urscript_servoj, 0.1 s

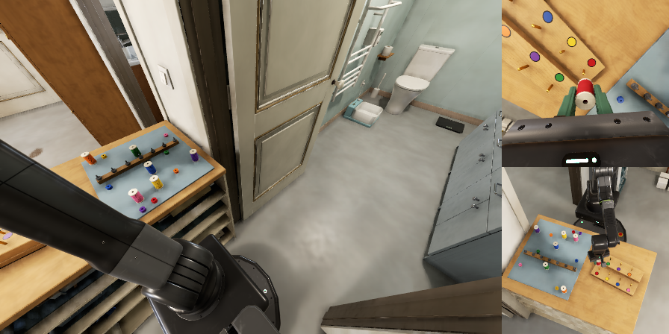R joints -29 35 69 0 75 -13, 568 207 133, 0 0 -100, 67 -74 0, 29. Torso joints 396. Base. Head -45 48. Camera -113 -55 576, 47 -47 -74, -71 -71 0
servoj([-0.5048, 0.6158, 1.2084, 0.0007, 1.3176, -0.2327])
rq_move(188)
set_torso([0.396])
set_base([0.000, 0.000, 0.0000])
set_head([-0.7869, 0.8392])

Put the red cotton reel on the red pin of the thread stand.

servoj([-0.5117, 0.6356, 1.1726, 0.0014, 1.3315, -0.2259])
rq_move(211)
set_base([0.000, 0.000, 0.0001])
